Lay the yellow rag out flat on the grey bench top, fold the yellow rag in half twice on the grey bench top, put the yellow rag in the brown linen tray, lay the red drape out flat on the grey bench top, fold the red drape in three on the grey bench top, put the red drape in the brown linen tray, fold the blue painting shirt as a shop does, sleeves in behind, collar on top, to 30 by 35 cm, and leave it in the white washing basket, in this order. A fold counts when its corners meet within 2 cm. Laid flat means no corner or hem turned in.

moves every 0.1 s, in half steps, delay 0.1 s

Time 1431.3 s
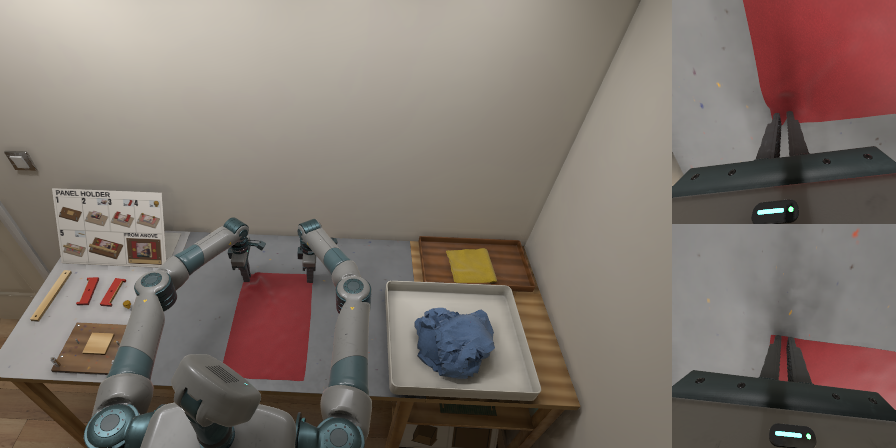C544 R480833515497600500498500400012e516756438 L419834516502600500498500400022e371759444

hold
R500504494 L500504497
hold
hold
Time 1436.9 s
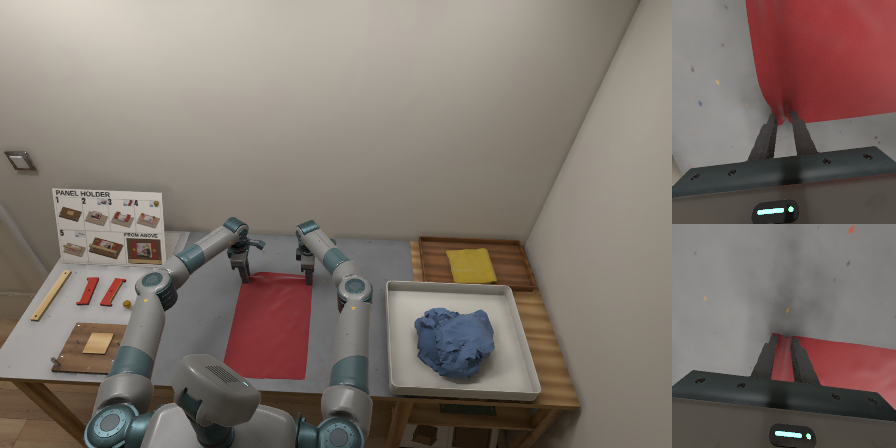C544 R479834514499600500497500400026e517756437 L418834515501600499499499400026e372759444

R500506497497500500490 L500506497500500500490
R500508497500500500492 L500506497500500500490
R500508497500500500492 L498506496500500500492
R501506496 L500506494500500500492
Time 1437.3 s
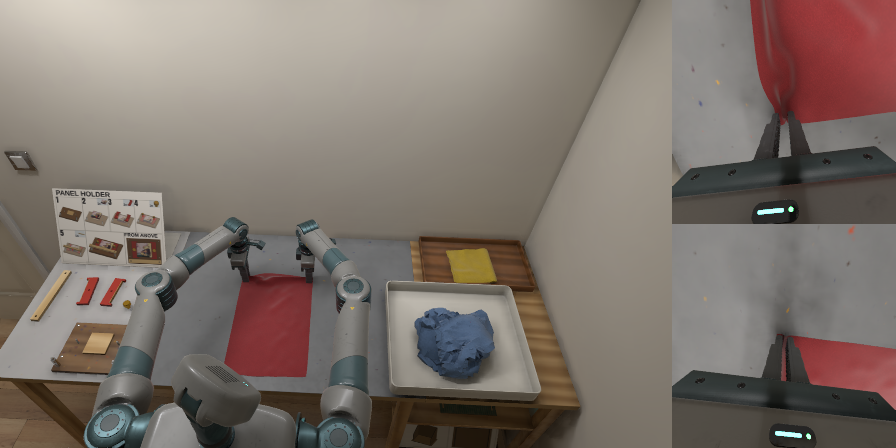C544 R479834514499600500497500400007e516756437 L418834515501600499499500400007e372759444

R501506496500500500495
L500508497
hold
R500508497 L500506497
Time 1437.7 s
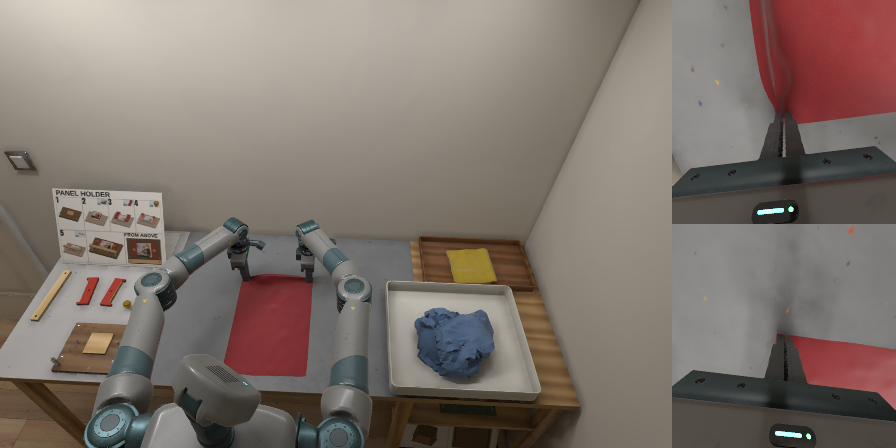C544 R479834514499600500497500400003e517756437 L418834515501600500499500400006e371759444

hold
hold
R500506497
L500508497
hold
hold
R500508497 L500506497
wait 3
R500506497 L500508497
hold
hold
L500506497
R500508497
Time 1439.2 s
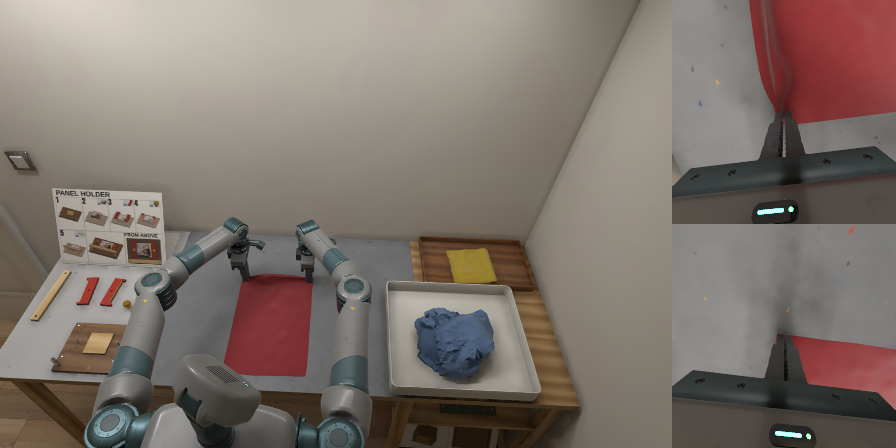C544 R479834514499600500497500400003e516756437 L418834515501600499499499400005e371759444

hold
hold
R500506497
L500508497
hold
hold
R500508497 L500506497
hold
hold
R500506497
L500508497
hold
hold
R500508497 L500506497
hold
hold
R500506497
L500508497
hold
L500506497
R500508497
hold
hold
R500506497 L500508497
hold
hold
R500508497 L500506497
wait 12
L500500497
hold
hold
L500500500500500500495
L500498497
hold
hold
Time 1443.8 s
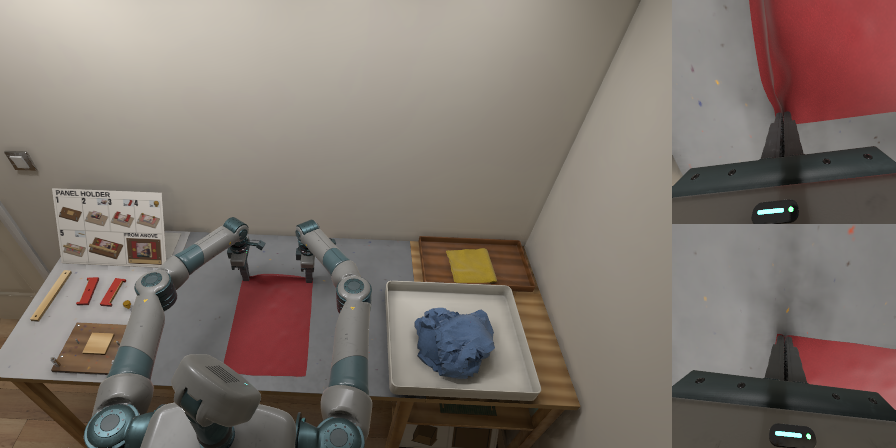C544 R479834514499600500497500400003e516756437 L418833515501600499499499400003e371759444

hold
hold
L501500499500500500514
L501500499500500500506
hold
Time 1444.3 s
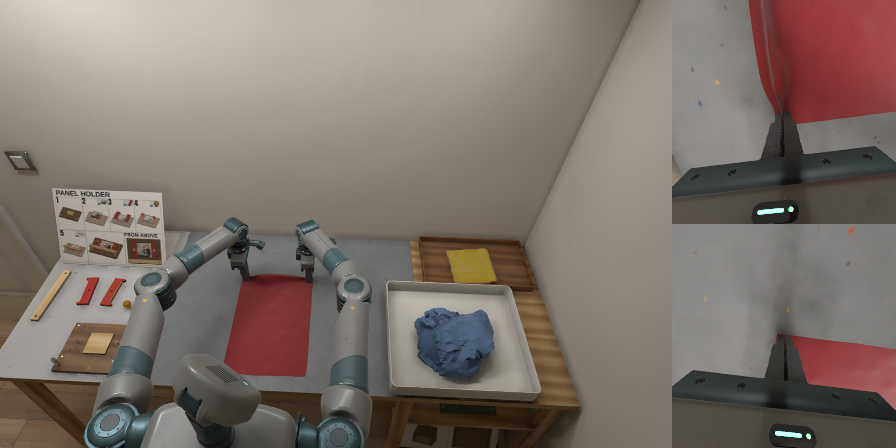C544 R479834514499600500497500400003e516756437 L418833515501600499499500400014e371759444

hold
L500500497500500500497
hold
L499500499500500500505
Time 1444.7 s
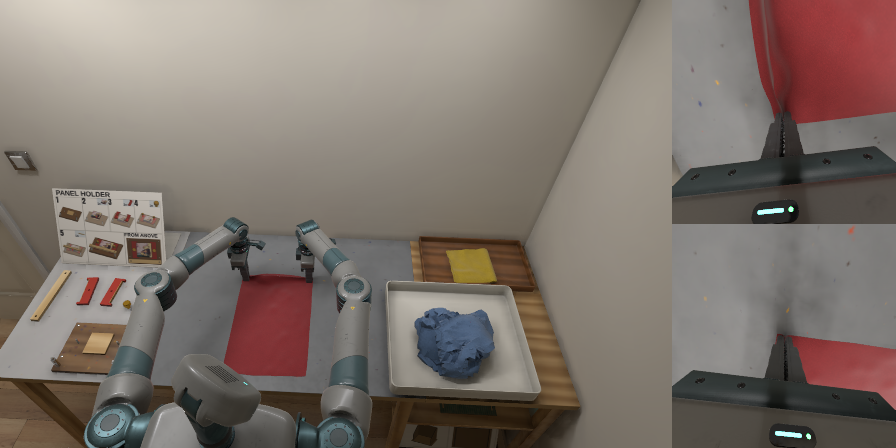C544 R479834514499600500497500400003e516756437 L418833515501600499499499400003e371759444

hold
hold
hold
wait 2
L501498499500500500495
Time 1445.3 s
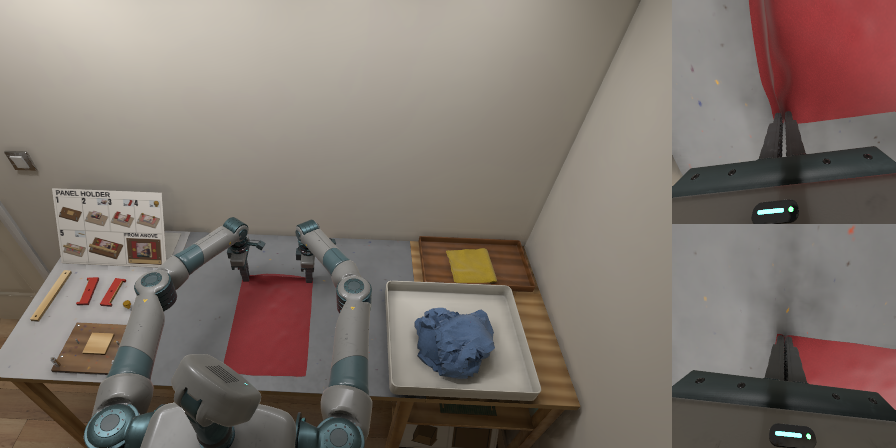C544 R479834514499600500497500400003e516756437 L418834515501600499498499400007e371759444

hold
hold
hold
L500500497
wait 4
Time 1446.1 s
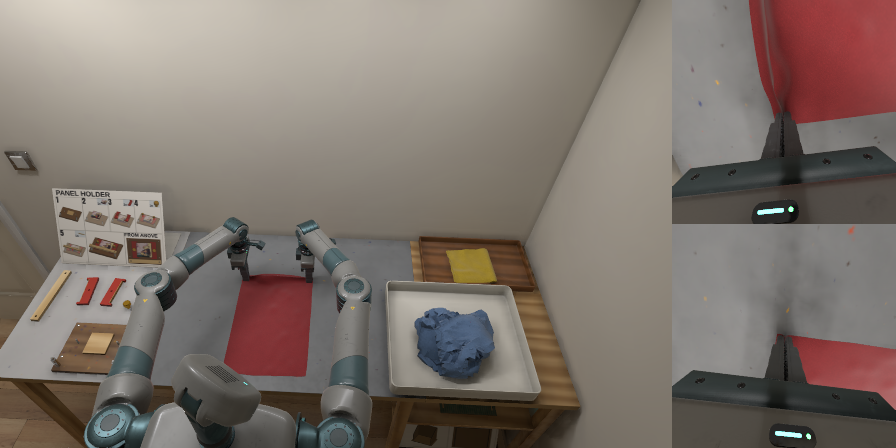C544 R479834514499600500497500400003e516756437 L418834515501600499498499400003e371759444

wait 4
L501502499
hold
hold
hold
R500500497503500503500 L501498499504500498500
R498492496509500502500 L501494499508502497500
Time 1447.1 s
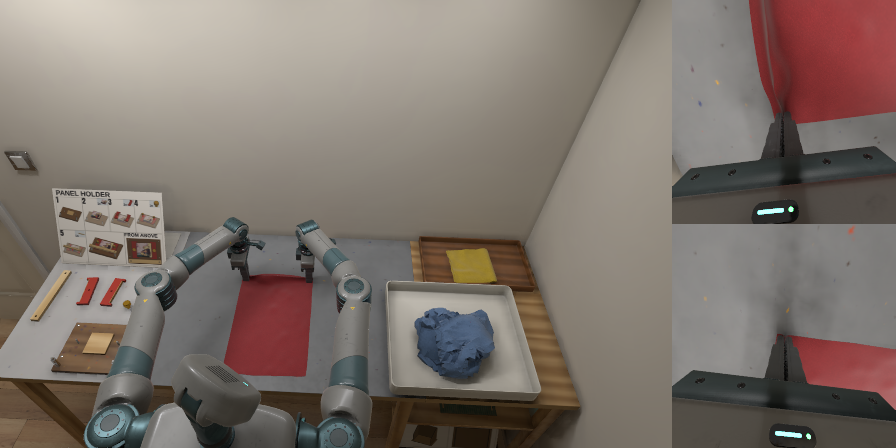C544 R479834514499600500497500400003e516756438 L418834515501600499499499400003e371759444

R500480494516500503500 L503484497515502495500
R500468492522500506500 L501472493522504493500
R499462489526500507500 L501464490528502493500
R499464486529500507500 L499464489529502492500
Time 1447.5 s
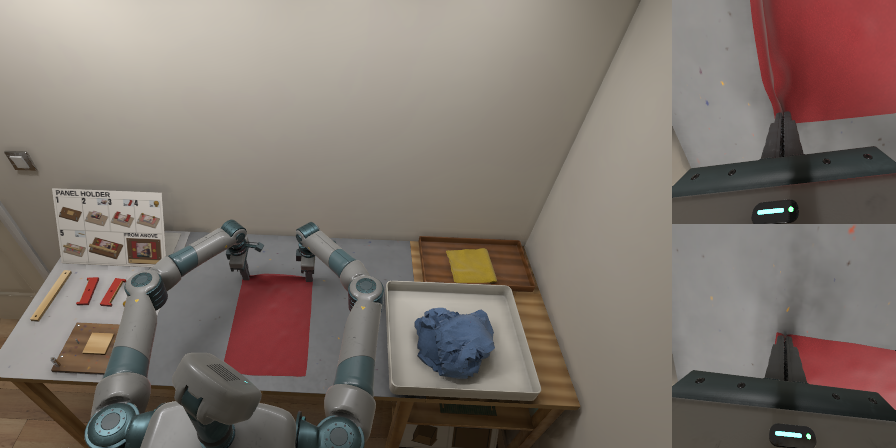C544 R479831514497600509497509400003e525755436 L418831515504600508497509400003e364758443

R499472486530500506500 L499468489531502493500
R502476486530500506500 L498474490531502493500
R501480484530498506500 L499478489531502493500
R501480484530498506500 L501480487531502493500
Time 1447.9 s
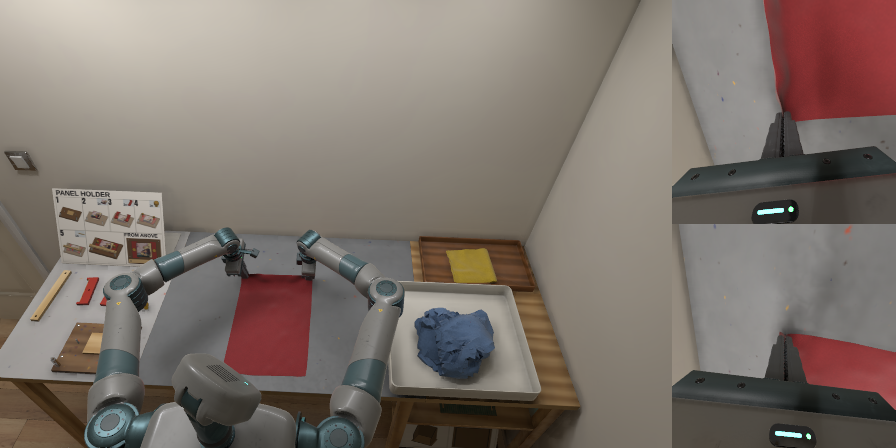C544 R479826512494597525497525403003e539752433 L418827514508596526497526403003e351757439

R499484483531498504500 L501484484531502493500
R499488483530498503500 L499488483528502493500
R499492486524498503500 L499492486524502495500
R498496490517498502500 L499494489517500496500
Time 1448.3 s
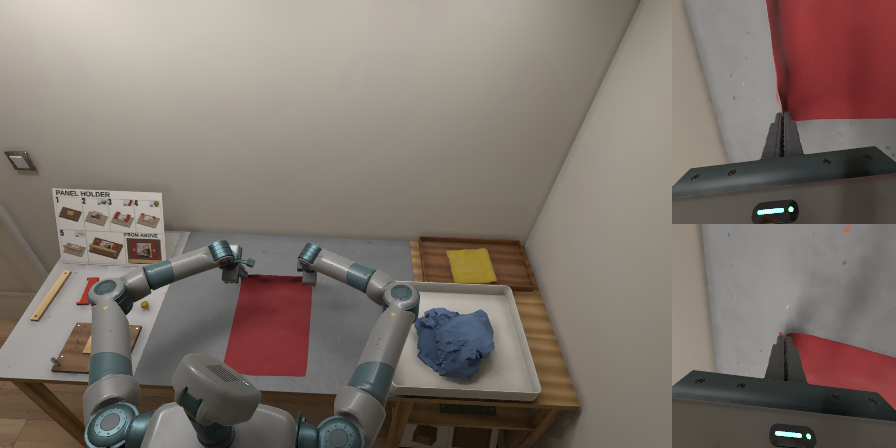C544 R479824509492590543497543410003e550752428 L418824512512590542497543410003e340758435

R500498494 L501496493510500498500
L501496496
hold
hold
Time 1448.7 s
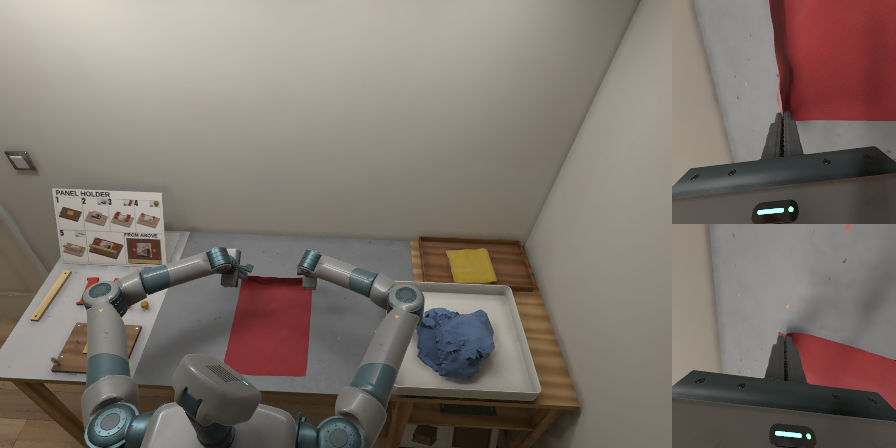C544 R478824509491588546498546411003e552753427 L418824511513588546498547412003e338759434

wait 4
R501498499
hold
hold
B496500500
B485500500
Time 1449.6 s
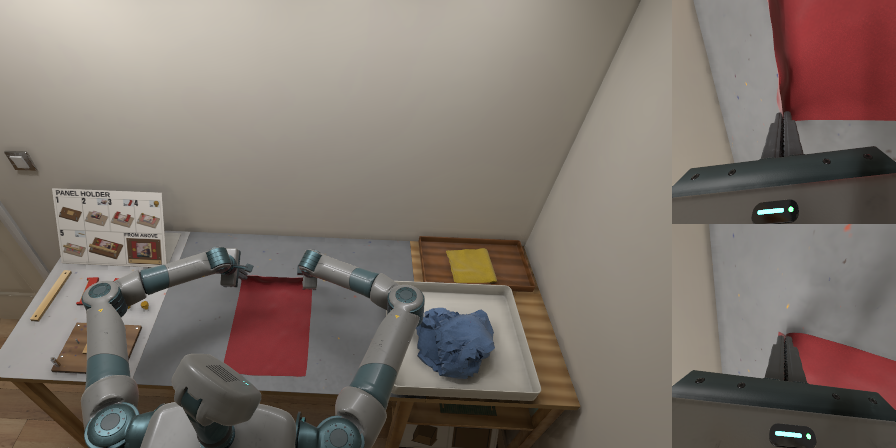C544 R479824509491588546498546411003e552753427 L418824511513588546498547412003e338759433

R501496496503500500500 L500494497 B470500500
B456500500
B447500500
B444500500
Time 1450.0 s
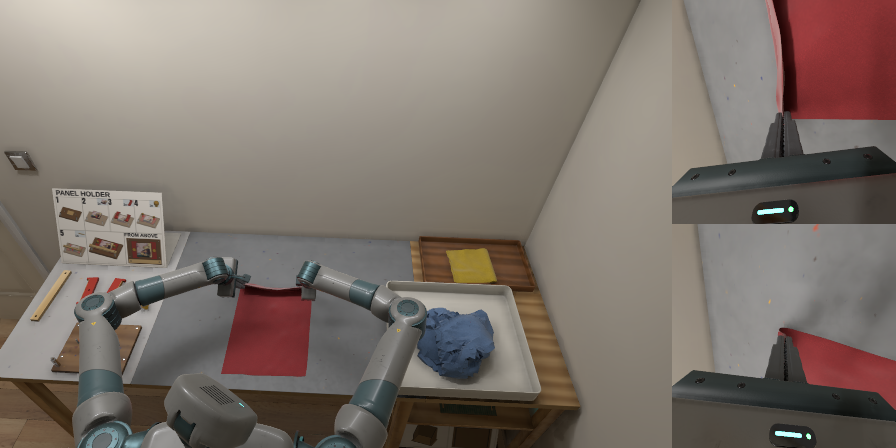C544 R478824495491588547498547412003e552752415 L417824497513588546498547412003e337759422

B447500500
R499506504 B456500500
L500504503 B470500500
B486500500
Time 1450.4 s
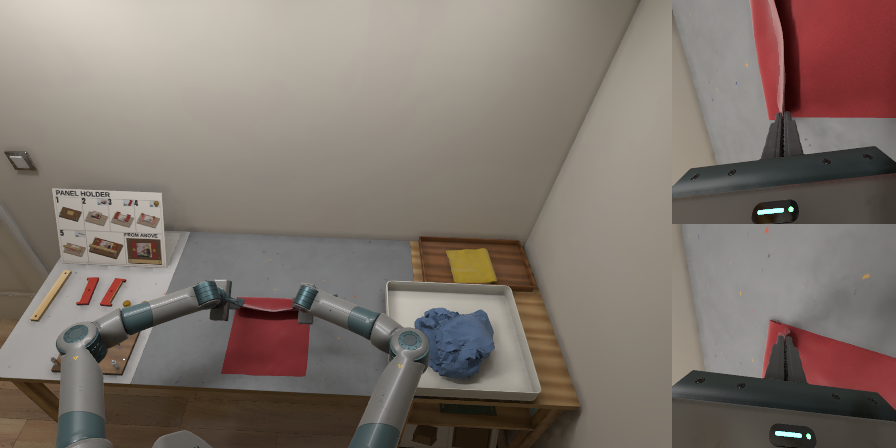C544 R477823472491588547498547412003e550753391 L416823474513588547498547412003e336759397

hold
hold
hold
hold
